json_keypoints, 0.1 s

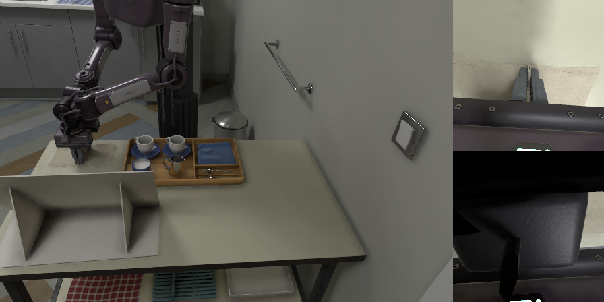R 340 -15 13, 0 0 -100, 72 -70 0, 4. L 409 53 14, 1 0 -100, 72 -70 0, 4. Base. Camera 803 1020 758, -64 -50 -58, -65 76 7
{"right": {"points": [339.3, -15.1, 133.4, 331.0, -6.3, 13.5, 348.2, -23.1, 13.4]}, "left": {"points": [408.2, 52.4, 133.7, 417.7, 44.1, 13.8, 400.2, 61.2, 13.7]}, "base": [0.0, 0.0, 0.000]}

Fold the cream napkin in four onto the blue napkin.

{"right": {"points": [339.0, -15.9, 130.0, 331.8, -8.3, 10.0, 346.8, -22.9, 10.0]}, "left": {"points": [408.4, 53.2, 130.1, 416.6, 46.1, 10.1, 401.2, 61.0, 10.1]}}
